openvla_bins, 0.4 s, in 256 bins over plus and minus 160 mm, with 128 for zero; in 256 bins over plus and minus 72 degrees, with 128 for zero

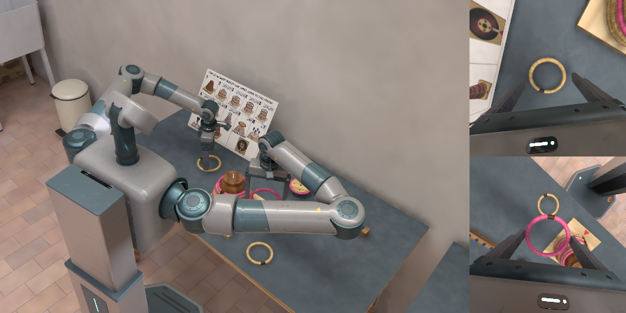R 109 151 1621, -3 75 66, -98 -16 13, 120. L -116 3 2036, -4 74 67, -14 66 -74, 126. Base. Camera 1410, 4 -74 -67

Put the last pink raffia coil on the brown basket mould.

81 87 174 127 154 152 219 128 128 128 128 128 128 250 128 128 128
